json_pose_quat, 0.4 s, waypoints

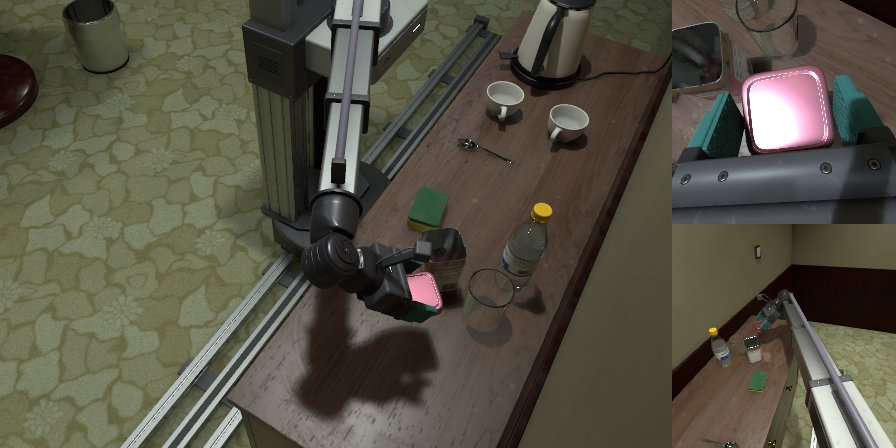R 508 -611 142, 59 51 -62, 66 -76 0, 81. Camera 647 -1121 954, -31 54 -78, 85 52 2
{"arm": {"position": [0.508, -0.611, 0.142], "rotation": [0.151, -0.843, -0.315, -0.409], "gripper": 0.081}}

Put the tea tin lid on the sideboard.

{"arm": {"position": [0.508, -0.611, 0.083], "rotation": [0.150, -0.846, -0.316, -0.402], "gripper": 0.071}}
